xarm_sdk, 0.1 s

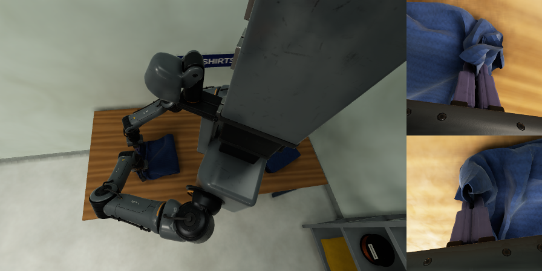R 554 -50 63, 1 14 -99, -80 -59 -9, 4. L 450 60 67, 6 -9 -99, 80 59 -1, 8. Base. Camera 55 273 1271, 10 -44 -89, -93 -37 8
right.set_servo_cartesian([553.5, -50.4, 63.2, -174.8, 6.4, -53.3])
right.set_gripper_position(37)
left.set_servo_cartesian([449.5, 60.3, 67.1, -179.7, 5.9, 126.5])
left.set_gripper_position(69)
base.move(0.0, 0.0, 0.0)

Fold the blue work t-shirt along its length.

right.set_servo_cartesian([553.7, -50.2, 63.1, -174.6, 6.4, -53.2])
right.set_gripper_position(173)
left.set_gripper_position(60)
base.move(0.1, 0.1, 0.0)
